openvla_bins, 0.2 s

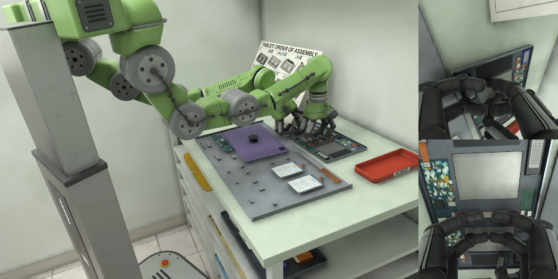R 383 0 1090, 13 89 45, -93 27 -27, 11, tips 18 -13 131, 18 13 131, -18 8 131, -18 -7 131. L 331 -30 1135, 61 71 35, 78 -62 -10, 0, tips 0 0 147, 18 -11 108, -18 -11 108, -18 11 108. Base. Camera 540, -12 -89 -45

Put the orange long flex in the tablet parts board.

128 128 128 128 128 128 0 128 137 123 128 115 120 128 119 120 128 138 120 128 128 128 128 128 128 2 128 129 128 128 128 128 128 128 128 128 128 128 128 128 128
